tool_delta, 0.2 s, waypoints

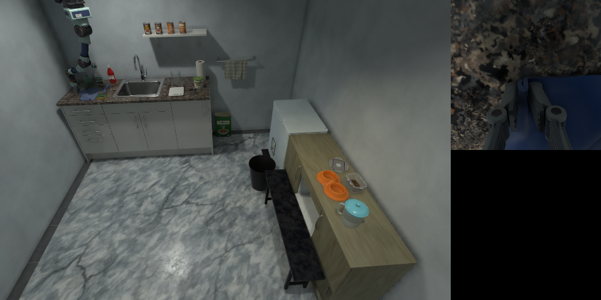R -1753 1269 2638, 0 100 0, 51 0 86, 16. Base. Camera 1395, -1 64 77, 100 1 0

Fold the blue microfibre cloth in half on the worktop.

R499500503501500500489 B500500500
